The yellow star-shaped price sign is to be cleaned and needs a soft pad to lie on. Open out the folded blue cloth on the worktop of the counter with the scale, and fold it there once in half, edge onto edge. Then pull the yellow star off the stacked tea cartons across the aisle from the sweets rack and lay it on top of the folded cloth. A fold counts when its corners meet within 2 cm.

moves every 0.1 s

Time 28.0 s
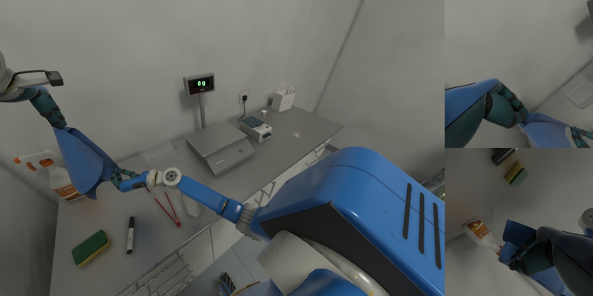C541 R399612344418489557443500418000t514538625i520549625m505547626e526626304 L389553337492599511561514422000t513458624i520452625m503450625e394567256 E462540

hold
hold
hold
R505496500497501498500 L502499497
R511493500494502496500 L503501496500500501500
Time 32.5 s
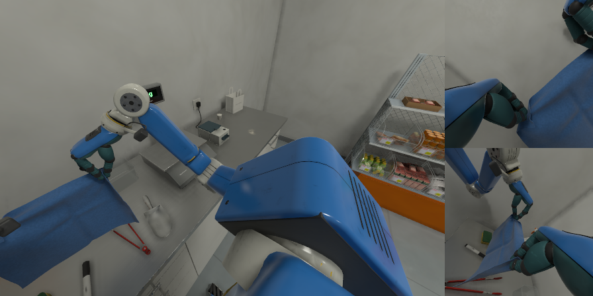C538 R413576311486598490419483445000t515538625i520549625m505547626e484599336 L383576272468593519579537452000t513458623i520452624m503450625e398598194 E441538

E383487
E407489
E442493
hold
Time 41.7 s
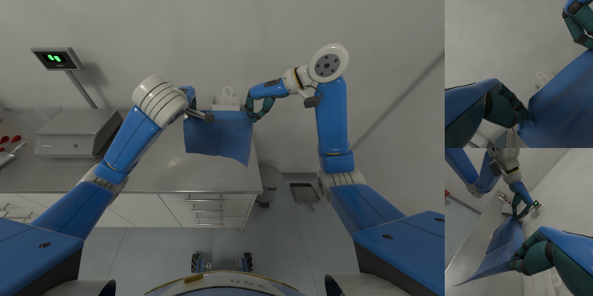C548 R525573348484598507410483540000t515538625i520549625m505547626e583595300 L476572353499593537501537407000t513458623i520452624m503450625e417594300 E499548

hold
hold
hold
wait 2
R497497499500499500500e502496502 L499502502501503500500
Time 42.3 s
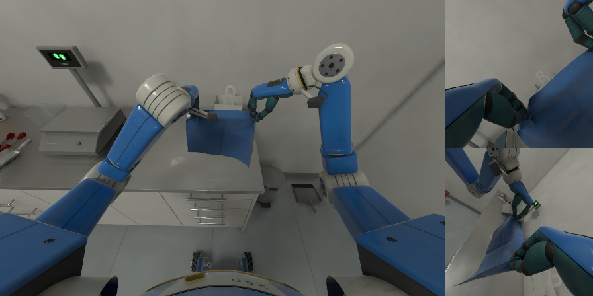C548 R526573348484598507410483541000t515538625i520549625m505547626e584595299 L477572354500593538499538407000t513458623i520452624m503450625e418594300 E500548

R494495500500497500500e504491504 L498506506502507499500
R491492501500495499500e506486507 L496510510503511499500
R488490501500494499500e507482508 L495512513503514499500
R486488502500493499500e505479510 L494515515504515498500
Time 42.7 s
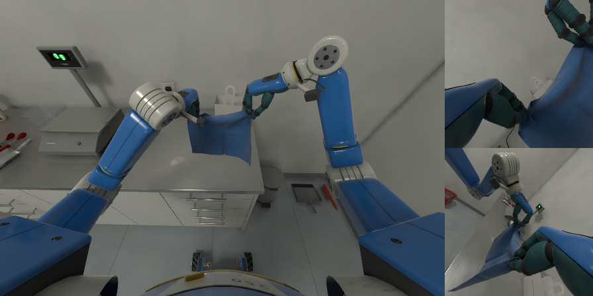C548 R522570349485599506407484534000t515538625i520549625m505547626e586590302 L476578359508591540484541410000t513458623i520452625m503450625e412598294 E500548

R484486503500491500500e498481512 L494515516504516498500
R483486503500491500500e496480513 L495516516504516498500
R483485503500491499500e496477513 L495515516504516498500
R484486503500491499500e492479513 L496515516504516498500
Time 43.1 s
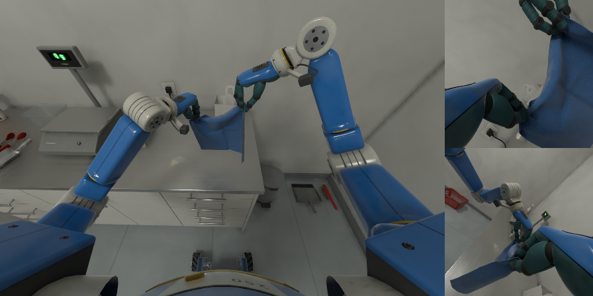C548 R515564351486599504403485521000t514539625i520549625m505547626e585581307 L474585367520589542464546419000t513458623i520452625m503450625e404602285 E500548

R484486502500491500500 L496515516504516498500
R486488501500492500500 L496515516504516498500
R489489501500493499500 L495513515504515498500
R492492501500495499500 L496510512504512498500
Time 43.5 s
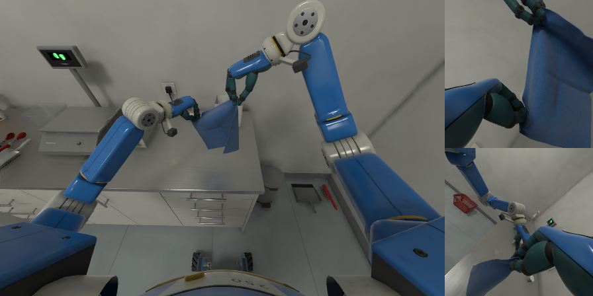C548 R509560352486599502401486510000t514539625i520549625m505547626e580574312 L473591374531586541449551431000t513458623i520452625m503450625e399601281 E500548

R494494500500497500500 L498507508503508499500
L500503503t504487495
hold
L501498498500500500500m501504498
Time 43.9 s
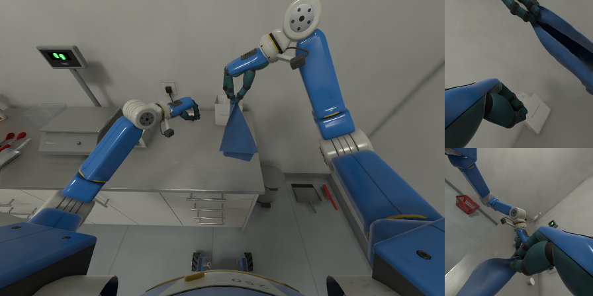C548 R508559352486599501401486508000t514539625i520549625m505547626e579573313 L473593375534585541446553435000t512457623i520451625m503451624e398600281 E500548

hold
hold
hold
Lt504490497i500507498m500503499
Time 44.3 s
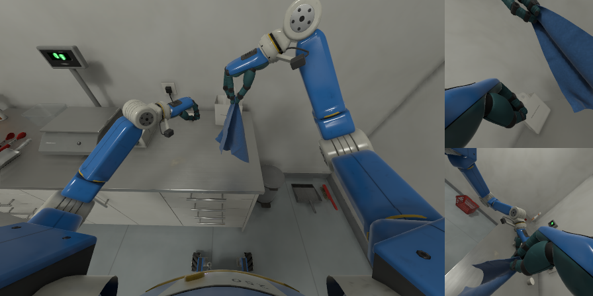C548 R508559352486599501401486509000t514539625i520549625m505547626e579573313 L473593375534585541446553435000t513457623i520451625m504451625e398600281 E500548

Lt502499500i501501500m500500501
Lt502500500i501500500m500499500
Lm500500499
Lm500500499
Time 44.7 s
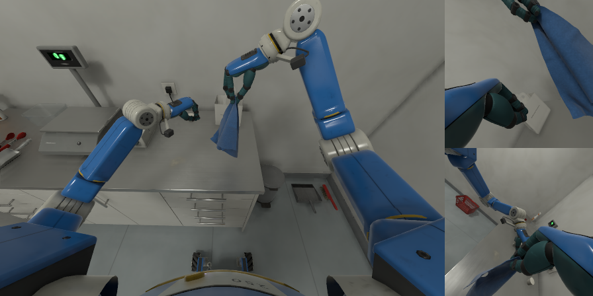C548 R508559352486599501401486509000t514539625i520549625m505547626e579573313 L473593375534585541446553435000t513460624i522452625m504450625e398600281 E500548

Lt502497499m500501500
R501499499
hold
Lt501503500i501492502m500495500
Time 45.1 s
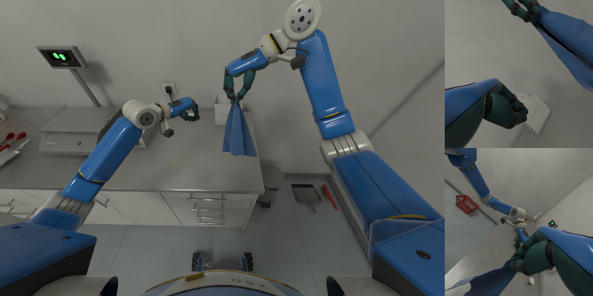C548 R508559352486599501401486509000t514539625i520549625m505547626e579573312 L473593375534585541446553435000t513460624i522452625m504450625e398600281 E500548

Lt501513501i501482503m500487501
Lt501520500i502476501m500484500
Lt501517500i500479501m500483500
Li499485499
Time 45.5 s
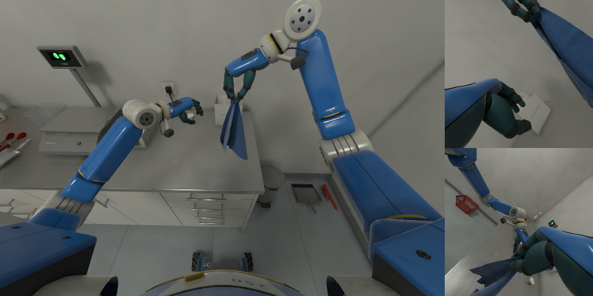C548 R508559352486599501401486509000t514539625i520549625m505547626e579573312 L473593375534585541446553435033t514478624i522430627m504431625e398600281 E500548

Lt501503500i499495498
hold
hold
Lt501499500
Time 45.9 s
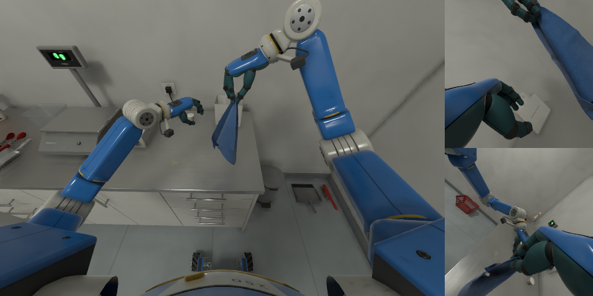C548 R508559352486599501401486509000t514539625i520549625m505547626e579573312 L473593375534585541446553435037t515480624i522427625m504428625e398600281 E500548

hold
Lt500499500
hold
hold
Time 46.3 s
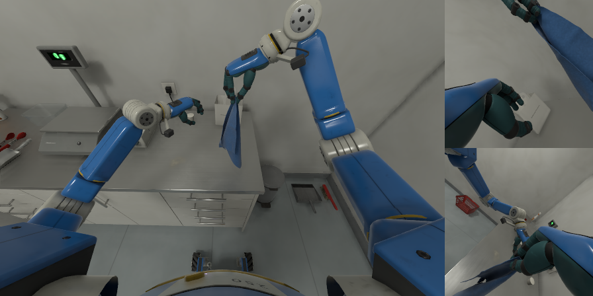C548 R508559352486599501401486509000t514539625i520549625m505547626e579573312 L473593375534585541446553435036t515479624i522427625m504428625e398600281 E500548

hold
hold
L494501494501502499500
L486504488503505497500
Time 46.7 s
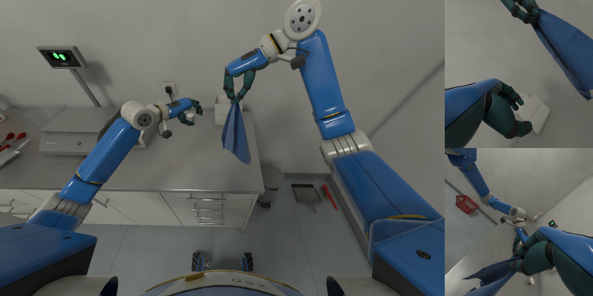C548 R508559352486599501401486509000t514539625i520549625m505547626e578573312 L471593374535584541445554436036t515479624i522427625m504428625e396600280 E500548

L478507481504508495500
L472508477504510495500
L470509476505510494500
L470510476505510494500
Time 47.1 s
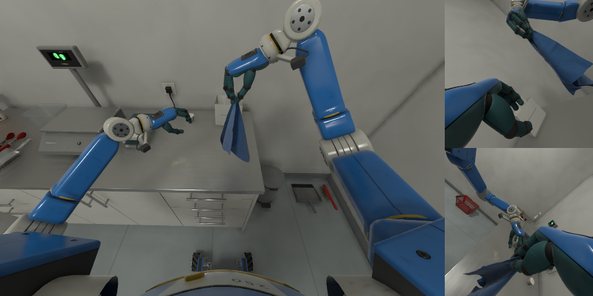C548 R508559352486599501401486509000t514539625i520549625m505547626e579573313 L460597365548578541442563448036t515479624i522427625m504428625e388601267 E500548

L470510477505511494500
L472509478504511495500
L478507481504509496500
L485505486503506497500
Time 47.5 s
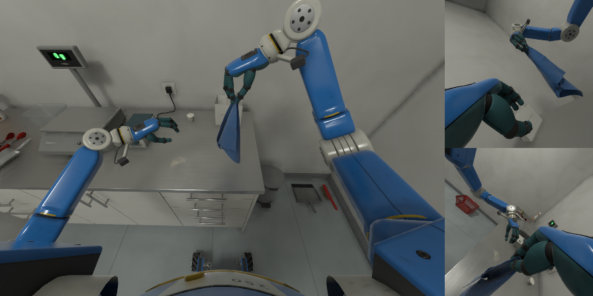C548 R508559352486599501401486509000t514539625i520549625m505547626e579573313 L449601356558571539440570461036t515479624i522427625m504428625e388606255 E500548

L493502492501503498500
hold
L501499499
hold
